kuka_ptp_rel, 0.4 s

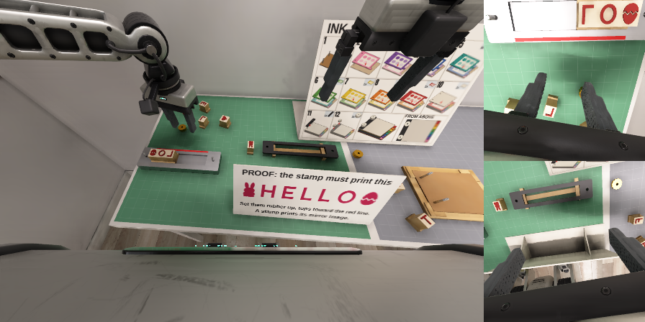R joints 90 51 -61 119 -74 115 -108, 349 -202 245, 0 0 -100, 0 -100 0, 110. L joints 103 41 -111 105 -84 75 43, 430 165 80, -1 0 -100, 32 95 0, 46. Torso joints 421. Base. Head 0 59. Camera 108 0 418, 52 0 -86, 0 -100 0

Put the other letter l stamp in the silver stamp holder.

L: PTP_REL {A1 -0.03, A2 -0.19, A3 0.06, A4 -0.27, A5 0.08, A6 0.05, A7 0.69}
